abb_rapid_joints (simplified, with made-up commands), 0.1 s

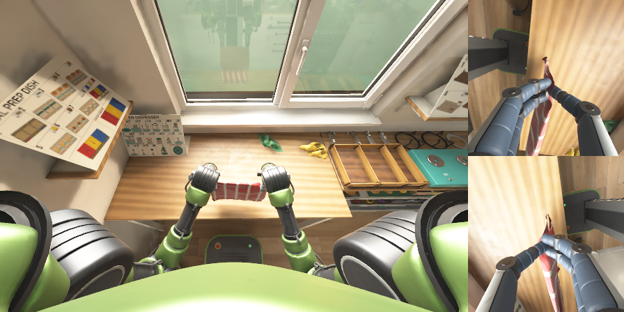R joints -21 -17 139 -17 -86 -157, 371 -142 1063, -1 0 -100, -99 11 1, 0, tips 0 -5 144, 12 2 145, -12 5 146. L joints -30 -13 136 -21 -89 -151, 371 98 1062, -2 -1 -100, 99 10 -2, 0, tips 0 11 145, 12 -1 145, -12 0 146. Torso joints 767. Base. Head 0 58. Camera 101 0 1758, 53 0 -85, 0 -100 0
T_ROB_R: MoveAbsJ [-21.3,-16.6,138.6,-17.3,-86.4,-156.7], v10, fine, tool0;
T_ROB_R: g_MoveTo 0.0;
T_ROB_R: Set_thumb [0.0,-5.0,144.1];
T_ROB_R: Set_index [11.5,2.2,145.5];
T_ROB_R: Set_middle [-11.5,4.9,146.4];
T_ROB_L: MoveAbsJ [-29.8,-13.4,135.9,-21.1,-89.2,-150.6], v10, fine, tool0;
T_ROB_L: g_MoveTo 0.0;
T_ROB_L: Set_thumb [0.0,10.7,144.6];
T_ROB_L: Set_index [11.5,-0.5,145.4];
T_ROB_L: Set_middle [-11.5,0.0,146.2];
Set_torso [766.6];
Set_base [0.0,0.0,0.0];
Set_head [-0.1,58.0];

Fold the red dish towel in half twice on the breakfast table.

T_ROB_R: MoveAbsJ [-21.5,-16.9,138.8,-17.4,-86.3,-156.5], v20, fine, tool0;
T_ROB_R: Set_thumb [0.0,21.6,126.6];
T_ROB_R: Set_index [11.5,-17.4,133.7];
T_ROB_R: Set_middle [-11.5,-18.2,133.2];
T_ROB_L: MoveAbsJ [-29.9,-13.7,136.2,-21.2,-89.2,-150.5], v20, fine, tool0;
T_ROB_L: Set_thumb [0.0,-16.4,128.3];
T_ROB_L: Set_index [11.5,19.9,133.5];
T_ROB_L: Set_middle [-11.5,22.7,133.0];
Set_base [0.1,-0.1,0.0];
